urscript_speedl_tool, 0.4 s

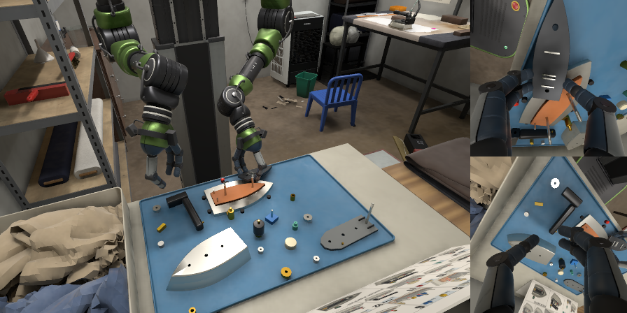R -182 437 525, 0 100 0, 35 0 93, 29, tips 0 -23 145, 12 23 147, -12 23 147. L 24 584 702, 2 98 -20, 68 -16 -71, 43, tips 0 30 145, 12 -31 146, -12 -30 146. Base. Camera 1419, -2 59 81, 100 4 0

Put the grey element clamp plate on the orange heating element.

speedl(in_tool([0.000, 0.000, 0.000, 0.00, 0.00, 0.00]), a=5) # right
rq_move(195) # right
set_thumb([0.000, 0.000, 0.000]) # right
set_index([0.000, 0.000, 0.000]) # right
set_middle([0.000, 0.000, 0.000]) # right
speedl(in_tool([-0.004, 0.011, -0.047, 0.33, 0.21, -0.02]), a=5) # left
rq_move(198) # left
set_thumb([0.000, 0.000, 0.000]) # left
set_index([0.000, 0.000, 0.000]) # left
set_middle([0.000, 0.000, 0.000]) # left
set_base([0.000, 0.000, 0.000])
